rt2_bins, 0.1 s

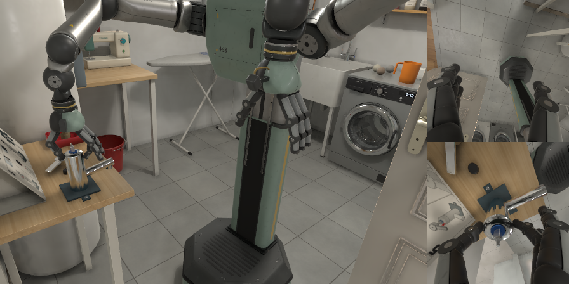R 621 -207 127, 0 0 -100, -84 55 0, 50, tips 0 -34 144, 23 78 145, 0 34 147, -23 78 145. L 422 333 332, 0 0 -100, 0 -100 0, 126, tips 0 76 145, 23 -74 147, 0 -74 147, -23 -74 147. Base. Camera 913 622 573, -67 -60 -44, -68 73 5

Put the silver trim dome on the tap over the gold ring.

0 128 128 128 128 128 128 154 128 127 128 128 128 128 128 130 127 128 128 128 128 128 128 128 128 128 0 128 128 128 128 128 128 128 128 128 128 128 128 128 128 128
